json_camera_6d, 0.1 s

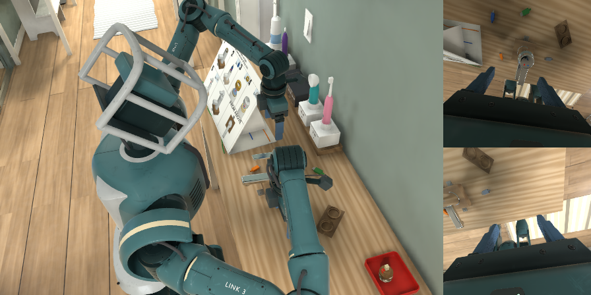R 154 172 951, 8 70 71, 21 69 -70, 80. L 153 -67 1154, 9 70 71, 21 68 -70, 90. Base. Camera 1062, -9 -70 -71
{"right": {"position": [0.154, 0.172, 0.951], "rotation": [0.974, -0.207, 0.089, 0.209, 0.687, -0.696], "gripper": 0.080}, "left": {"position": [0.153, -0.067, 1.154], "rotation": [0.973, -0.213, 0.090, 0.214, 0.685, -0.697], "gripper": 0.090}, "base": [0.000, 0.000, 0.000]}

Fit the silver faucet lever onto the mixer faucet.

{"right": {"position": [0.154, 0.172, 0.951], "rotation": [0.974, -0.207, 0.089, 0.209, 0.687, -0.696], "gripper": 0.080}, "left": {"position": [0.138, -0.093, 1.163], "rotation": [0.973, -0.211, 0.093, 0.215, 0.686, -0.695], "gripper": 0.090}, "base": [0.000, 0.000, 0.000]}
